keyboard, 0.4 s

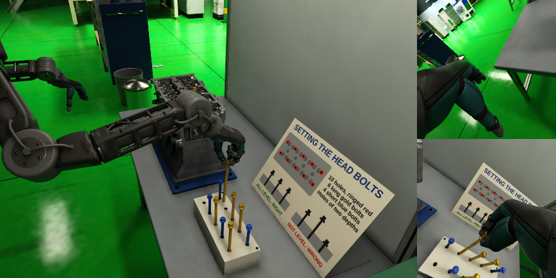R 57 528 717, 0 100 0, 93 0 36, 4, tips 14 37 124, 24 54 126, 7 57 127, -10 42 56. L -594 619 1272, 0 100 0, -31 0 -95, 96, tips 15 12 123, 21 -106 124, 4 -106 125, -13 -107 122. Camera 782, 0 54 84, 100 0 0

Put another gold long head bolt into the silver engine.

R> a1 r23 s1 x4 thumb 1 -1 0 middle 0 -2 -1 ring 0 2 -1
